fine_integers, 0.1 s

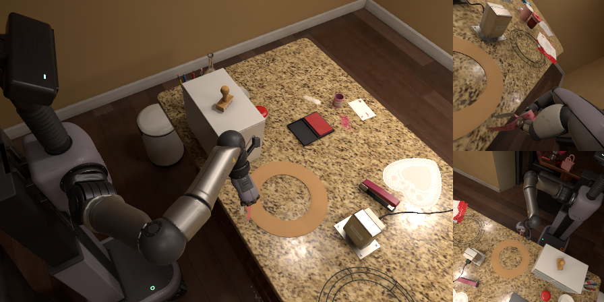R 440 -303 147, 0 15 -99, 2 -99 -15, 0, tips 14 34 103, 14 45 104, 5 38 53, -8 36 47. Camera 166 -666 1026, 29 50 -82, 87 -49 0
44043,-30271,14662,-29931,-239,19,0,1350,3384,10301,1389,4531,10381,527,3763,5314,-833,3649,4696

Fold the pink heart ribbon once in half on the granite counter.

43884,-31424,14208,-29097,-230,66,13,1450,4686,9797,1587,3354,9876,524,3771,5315,-828,3568,4758
